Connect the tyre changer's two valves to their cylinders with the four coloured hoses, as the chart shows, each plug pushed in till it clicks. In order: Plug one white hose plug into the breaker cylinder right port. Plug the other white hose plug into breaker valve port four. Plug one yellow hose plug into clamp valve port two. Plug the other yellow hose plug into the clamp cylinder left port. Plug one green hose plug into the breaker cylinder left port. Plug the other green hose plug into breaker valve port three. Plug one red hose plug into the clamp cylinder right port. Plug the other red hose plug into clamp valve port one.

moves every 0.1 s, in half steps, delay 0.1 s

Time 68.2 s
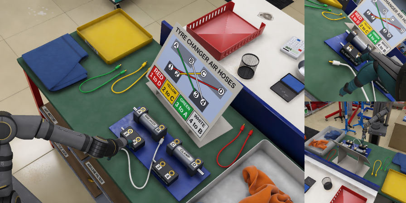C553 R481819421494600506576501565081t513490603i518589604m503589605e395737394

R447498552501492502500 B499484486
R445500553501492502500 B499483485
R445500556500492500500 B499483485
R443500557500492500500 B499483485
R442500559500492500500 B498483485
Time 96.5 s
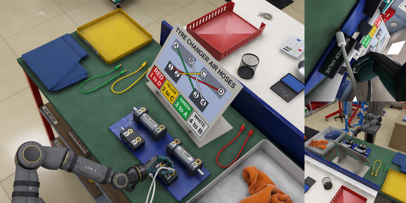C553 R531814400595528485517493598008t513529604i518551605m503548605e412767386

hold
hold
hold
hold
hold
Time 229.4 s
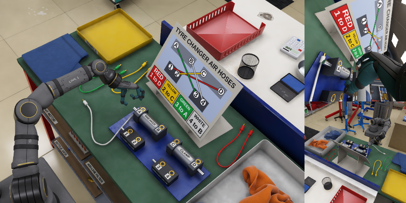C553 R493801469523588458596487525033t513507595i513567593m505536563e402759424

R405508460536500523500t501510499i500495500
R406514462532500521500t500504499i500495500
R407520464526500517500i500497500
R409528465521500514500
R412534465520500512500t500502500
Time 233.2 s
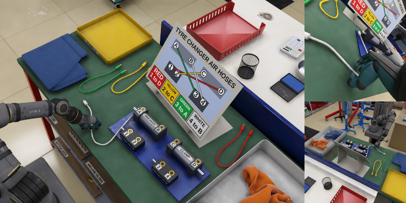C553 R448833456499600500600501510010t515524590i515556592m505536562e371750403

R502510499
R502508499
R502508499
R503508498
R502500499
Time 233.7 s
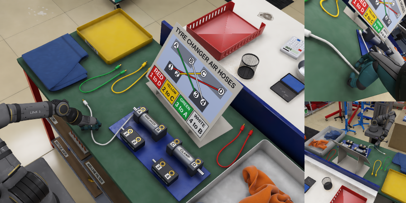C553 R448834456499600501600501510010t515524590i515555591m505536562e371751403

Ri499500501
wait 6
Rt500501500i500499501
Rt500505500i501495500
hold
Ri501495500
Ri500495500
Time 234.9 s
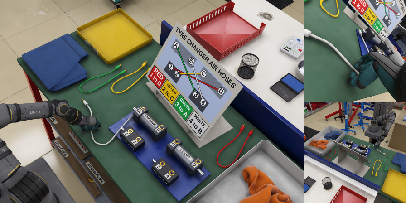C553 R448834456499600500600501510004t515527590i515551591m505536562e371751403

Rt500501500i500496500
Rt500501500i500495500
Rt500503500i501496500
Rt500504500i501496500
Rt500504500i501496500
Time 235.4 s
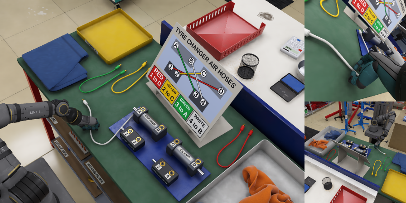C553 R448834456499600500600501510000t515529591i516545591m505536562e371751403

Rt500505500i500495499
R502502499t500503498i500497498
Rt500506497i500495497m500500498
Ri501494496m500500497
hold
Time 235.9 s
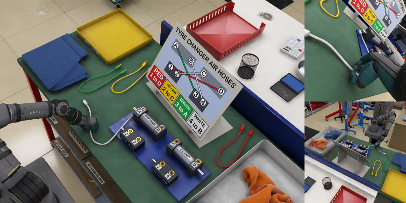C553 R448834456499600501600501510000t515530591i516545592m505536562e371751403

Rm500500497
Rm500500497
hold
Rm500500497
hold
Rm500500497
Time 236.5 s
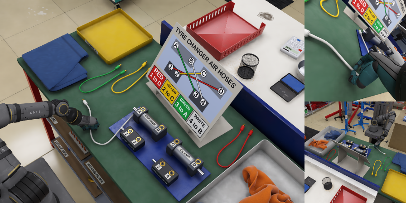C553 R448834456499600501600501510000t515530591i516545592m506537555e371751403

hold
Rm500501498
R502500499
R502498499
R502494499
R503490498
R503486498
R503482498
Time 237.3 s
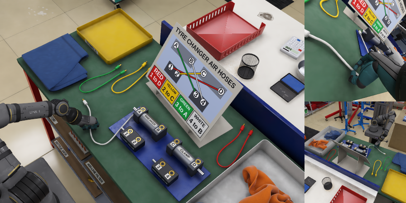C553 R448833456499600500600501510000t515530591i516545592m506538553e371750403

R502478499
R502474499
R502470499
R502468499
R502468499
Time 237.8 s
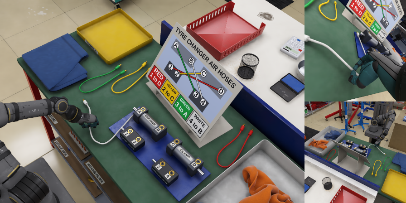C553 R448828455499600500600501510000t515530591i516545592m506538553e371748400

R503460500500498500500
R503452500500496500500
R504444499500492500500
R508440501499488498500
R520448502500486500500
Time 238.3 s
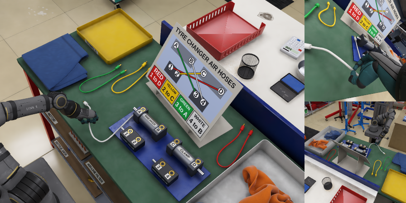C553 R448820456499600501599501512000t515530591i516545592m506538553e371746398

R533458507500484500500
R549470510500484500500
R559478510500484500500
R563482509500486500500
R563484509500486500500
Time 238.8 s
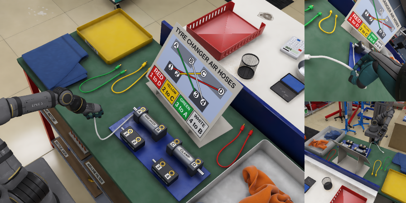C553 R456813457499600500597501523000t515530591i516545592m506538553e378739397

R563486509500486500500
R565490508500484500500t500506497
R562498504500482500500
R562506502500480500500
R560516501502480499500
